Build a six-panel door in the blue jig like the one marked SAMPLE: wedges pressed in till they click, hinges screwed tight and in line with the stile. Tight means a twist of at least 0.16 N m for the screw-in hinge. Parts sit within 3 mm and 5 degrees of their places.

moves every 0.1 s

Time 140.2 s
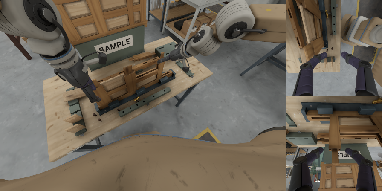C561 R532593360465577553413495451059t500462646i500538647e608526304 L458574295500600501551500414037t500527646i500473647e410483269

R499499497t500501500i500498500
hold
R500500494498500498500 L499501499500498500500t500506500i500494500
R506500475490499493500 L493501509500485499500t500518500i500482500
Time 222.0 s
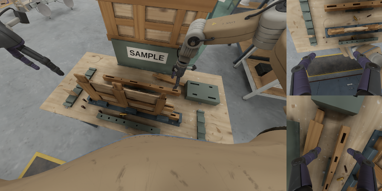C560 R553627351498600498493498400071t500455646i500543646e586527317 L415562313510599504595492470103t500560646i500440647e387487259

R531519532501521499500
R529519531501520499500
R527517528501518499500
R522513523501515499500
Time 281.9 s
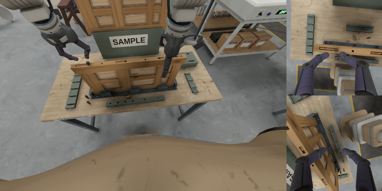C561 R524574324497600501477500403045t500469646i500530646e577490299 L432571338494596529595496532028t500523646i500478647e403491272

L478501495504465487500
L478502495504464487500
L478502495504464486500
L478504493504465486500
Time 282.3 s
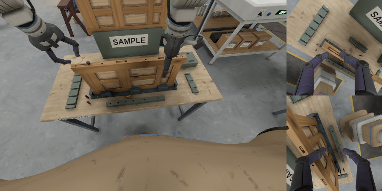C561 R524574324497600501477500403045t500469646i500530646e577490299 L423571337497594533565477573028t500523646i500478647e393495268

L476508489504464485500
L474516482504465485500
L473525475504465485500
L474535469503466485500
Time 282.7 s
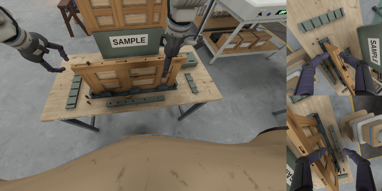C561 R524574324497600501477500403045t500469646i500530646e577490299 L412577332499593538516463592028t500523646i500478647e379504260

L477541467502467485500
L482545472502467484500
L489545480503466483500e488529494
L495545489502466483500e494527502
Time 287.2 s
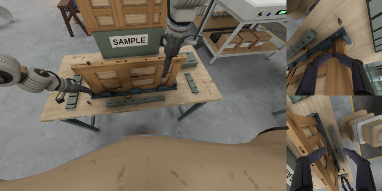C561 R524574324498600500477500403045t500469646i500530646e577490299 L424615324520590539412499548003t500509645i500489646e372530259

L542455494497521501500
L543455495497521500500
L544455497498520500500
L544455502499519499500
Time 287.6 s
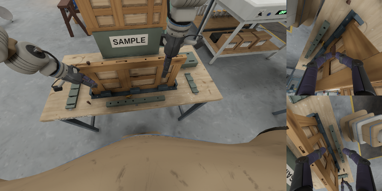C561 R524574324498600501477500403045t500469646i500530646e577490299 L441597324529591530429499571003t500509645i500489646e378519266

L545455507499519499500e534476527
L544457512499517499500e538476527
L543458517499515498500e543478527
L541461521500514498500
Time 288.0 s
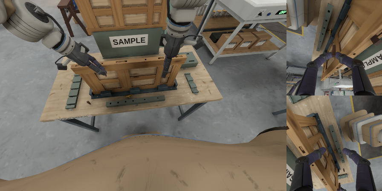C561 R524574324497600501477500403045t500469646i500530646e577490299 L458579330537591521447502585003t500509645i500489646e390507273

L540462525500513498500
L540464527500512498500
L539469528501512498500
L533488524502516497500
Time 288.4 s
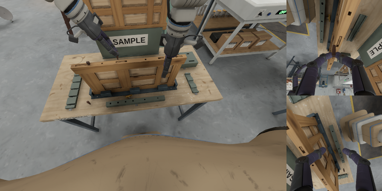C561 R524574324497600501477500403045t500469646i500530646e577490299 L473565342542590514464502593003t500509645i500489646e409500281

L525507518502519496500
L514520509502517496500
L505522501502512496500
L500516496
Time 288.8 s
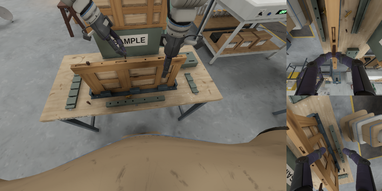C561 R524574323497600501477500403045t500469646i500530646e577490299 L479571347549587505486502599003t500509645i500489646e418504286

hold
hold
L500503494500500500500
hold
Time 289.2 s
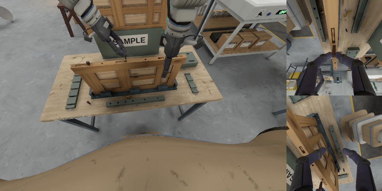C561 R524574324497600501477500403045t500469646i500530646e577490299 L479572347549587506487501599003t500509645i500489646e418505286

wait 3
L499503494
hold
L499503494
L499503494
hold
hold
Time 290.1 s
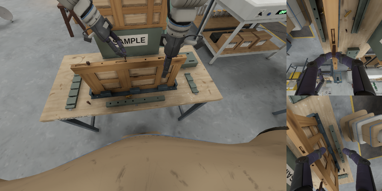C561 R524574324497600501477500403045t500469646i500530646e577490299 L479572347549587506487501599003t500509645i500489646e417505286

L499507494496501499500
L499511494494502497500
L499512495
L499513494
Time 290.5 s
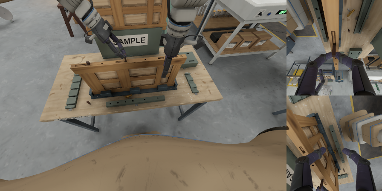C561 R524574324497600501477500403045t500469646i500530646e577490299 L479575347551586501489506599003t500509645i500489646e419507287

L499515493
L500519493
L500516494
L500510494
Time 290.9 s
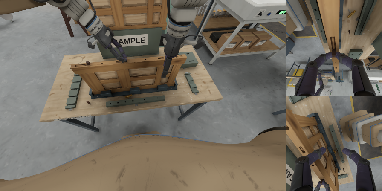C561 R524574323497600501477500403045t500469646i500530646e577490299 L479580347552586501489505599003t500509645i500489646e418511288

L500506494
L499506493
L499507493t500476486i500538474
hold
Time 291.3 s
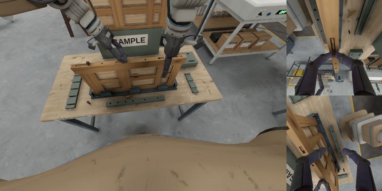C561 R524574324497600501477500403045t500469646i500530646e577490299 L479581347552586501489505599003t500509645i500489646e418511289

L499505494
hold
Lt500482491i500530483
L499504494t500494497i500511495
L499503494t500501500i500499500
Lt500503500i500497500
L499502493t500505500i500496500
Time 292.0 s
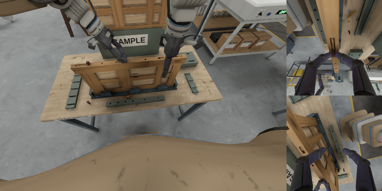C561 R524574324497600501477500403045t500469646i500530646e577490299 L478581348552586501489505599008t500511645i500487647e418511289

L498500493t500511500i500491499
L495495493i500492500
L489485493t500506501i500494500
L485478493
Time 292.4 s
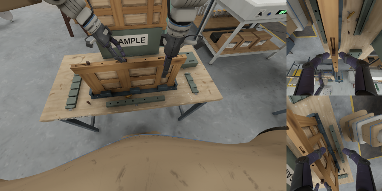C561 R524574323497600501477500403045t500469646i500530646e577490299 L476577347551586501489505599025t500521645i500479646e417509287

L489484492
hold
hold
hold
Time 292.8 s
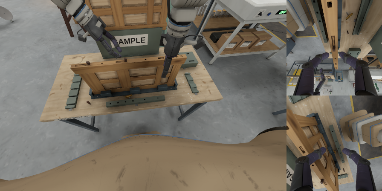C561 R524574324497600501477500403045t500469646i500530646e577490299 L473572347551586501489505599026t500521646i500478646e416506286

hold
hold
R522501498500500499500 L484505480t500501500
R543501501 L467507465
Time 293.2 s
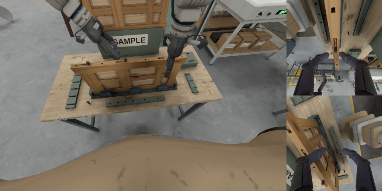C561 R530574324498600501477500403045t500469646i500530646e579490298 L469573343551586502489505599027t500522646i500478646e413506285

R550500501499500498500e527503497 L455509457499499500500
R542500501e516498495 L454511456499499502500
R525500500e503499498 L450514461498496504500
R509501498 L447516468497493506500e477502483
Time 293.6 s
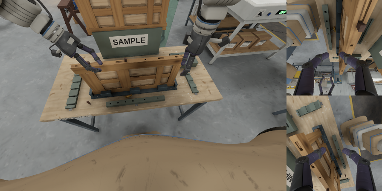C561 R544574326499600500477500403045t500469646i500530646e592488295 L450577329548587504484505599027t500522646i500478646e390507273

L445519474497491508500
L445519478498489510500
L446522479498489510500
L448525481498489510500
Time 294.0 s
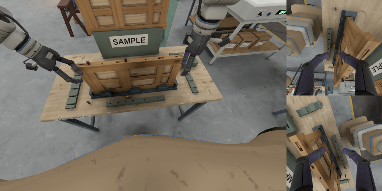C561 R544574326500600500477500403045t500469646i500530646e592488295 L427585321536593508469504595027t500522646i500478646e378508262

L453533482499489509500
L460541484499491508500
L468549487499493507500
L475555490500494506500
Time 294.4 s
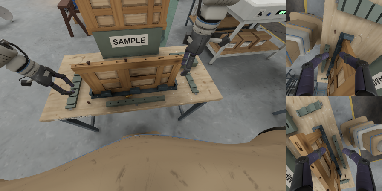C561 R544574326500600500477500403045t500469646i500530646e592488295 L411603316526596510457502590027t500522646i500478646e372515256

L485559493501496504500
L493560495
L499554497501499501500
L501544497
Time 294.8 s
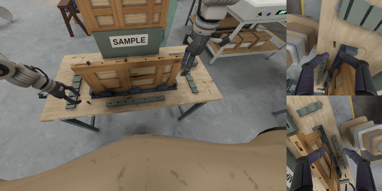C561 R544574326500600500477500403045t500469646i500530646e592488295 L407626315523597511455501589027t500522646i500478646e371527259

L502526498
L502509498
hold
hold
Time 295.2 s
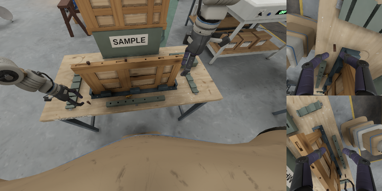C561 R544574326500600500477500403045t500469646i500530646e592488295 L407631315523597512455500589027t500522646i500478646e372531260

hold
R501501497
R502501497 L502499499
hold
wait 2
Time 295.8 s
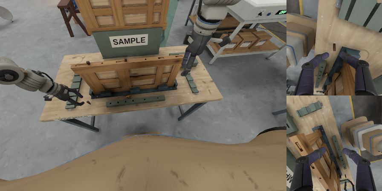C561 R544574326500600500477500403045t500469646i500530646e592488294 L408630315523597512455500589027t500522646i500478646e372531260

L503508499499500500500
L505517501
R501501497 L506520501
L505517500500499501500
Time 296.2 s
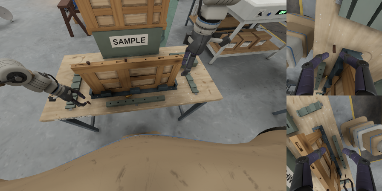C561 R544574326500600500477500403045t500469646i500530646e592488294 L409636316523597511455501589027t500522646i500478646e374534263

L504514499
L504512499t500495500i500504500
L503508498
L501503498t500495500i500504500
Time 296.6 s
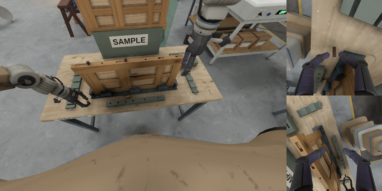C561 R544574326500600500477500403045t500469646i500530646e592488294 L410641317523597511454501589022t500519646i500481646e376537265

Lt500495500i500504500
Lt500495500i500504500
Lt500495500i500504500
Lt500495500i500504500
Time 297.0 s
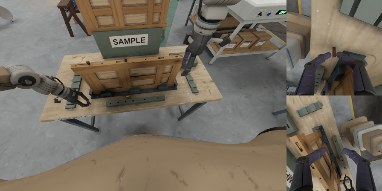C561 R544574326500600500477500403045t500469646i500530646e592488294 L410641317523597511454500589011t500513646i500485646e375537265

Lt500495500i500504500
Lt500495500i500504500
Lt500495498i500508497
Lt500485492i500523489
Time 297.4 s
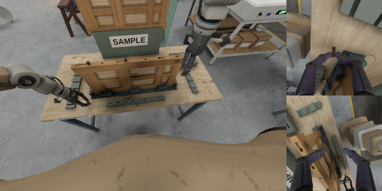C561 R544574326500600500477500403045t500469646i500530646e592488294 L410641317523597511454500589006t500510647i500486647e375537265

Lt500477485i500535478
L502498497t500475484i500537476
L506486497500501500500t500475485i500538476
L514473496
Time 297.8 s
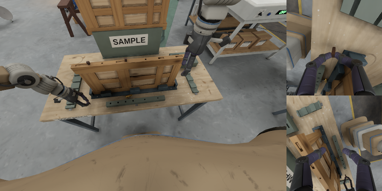C561 R544574326500600500477500403045t500469646i500530646e592488294 L411639316523597511454500589003t500508645i500488646e375536265

L528464493500502500500t500476486i500538476
L541462491499502500500
L549460491499503500500e521478524
L551460490499503500500
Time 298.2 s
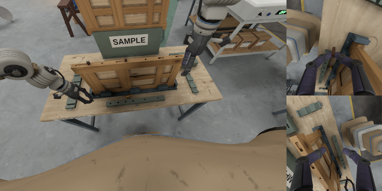C561 R544574326500600500477500403045t500469646i500530646e592489295 L426623314523597511457500590003t500508645i500488646e377528267

L551460489499504501500
L552460489499504500500
L553460489499504500500
L552459489499503500500
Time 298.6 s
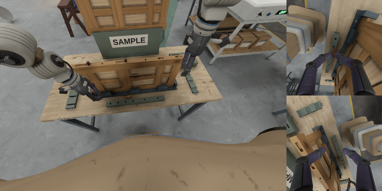C561 R544574326500600500477500403045t500469646i500530646e592489295 L446607311523597510461500592003t500508645i500488646e387518275

L553459489500503500500e540475520
L552460489500504499500e541475516
L553459489499504499500
L551459489499503500500
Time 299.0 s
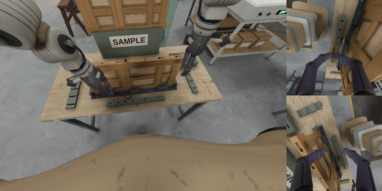C561 R544574326500600500477500403045t500469646i500530646e592489295 L467590308524597509466500594003t500508645i500488646e402505280

L551460489499503500500
L551460489500504499500
L549461489500504499500
L544465490500503499500
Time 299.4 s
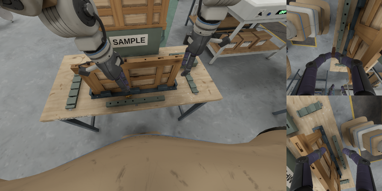C561 R544574326500600500477500403045t500469646i500530646e592489295 L488573304524597508471500596003t500507645i500488646e419494281

L527479493
hold
L500500497
hold
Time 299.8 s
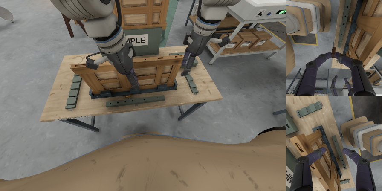C561 R544574326500600500477500403045t500469646i500530646e591489295 L495567304524597507472500596003t500507645i500488646e425492280

hold
B503497499
B509491499
B516483500
